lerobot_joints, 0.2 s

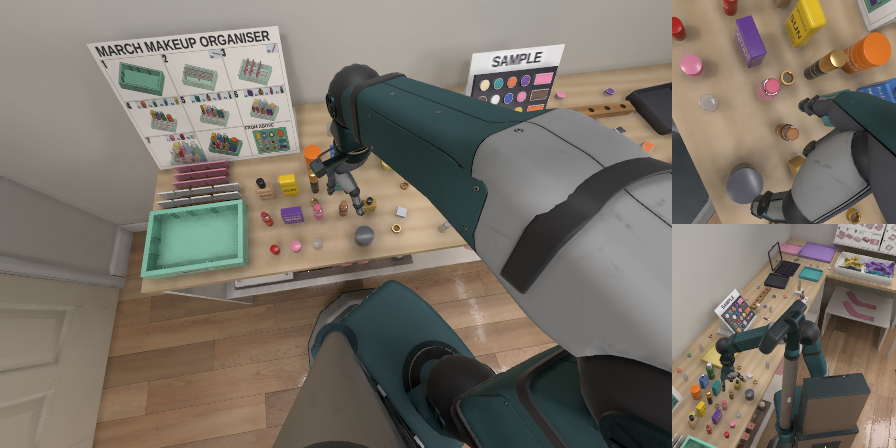R joints -76 9 107 67 -9, 143 369 142, -6 -64 -77, 6 77 -64, 51, tips 15 21 125, 26 135 107, 5 40 64. Torso joints 480. Base. Head 52 69. Camera -25 217 606, 23 28 -93, 78 -62 0
{"j1.pos": -75.9, "j2.pos": 8.7, "j3.pos": 106.8, "j4.pos": 67.3, "j5.pos": -9.1, "grip.pos": 53, "thumb_x.pos": 15.0, "thumb_y.pos": 21.3, "thumb_z.pos": 124.8, "index_x.pos": 25.6, "index_y.pos": 134.6, "index_z.pos": 106.8, "middle_x.pos": 5.5, "middle_y.pos": 40.4, "middle_z.pos": 63.7, "t1.pos": 480.0, "forward.pos": 0.0, "left.pos": 0.0, "turn_left.pos": 0.0, "pan.pos": 51.5, "tilt.pos": 68.7}

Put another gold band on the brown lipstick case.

{"j1.pos": -78.8, "j2.pos": 13.0, "j3.pos": 101.8, "j4.pos": 67.3, "j5.pos": -11.1, "grip.pos": 54, "thumb_x.pos": 15.0, "thumb_y.pos": 21.2, "thumb_z.pos": 124.8, "index_x.pos": 26.5, "index_y.pos": 137.4, "index_z.pos": 104.0, "middle_x.pos": 5.5, "middle_y.pos": 40.5, "middle_z.pos": 63.6, "t1.pos": 480.0, "forward.pos": 0.0, "left.pos": 0.0, "turn_left.pos": 0.0, "pan.pos": 51.6, "tilt.pos": 68.7}
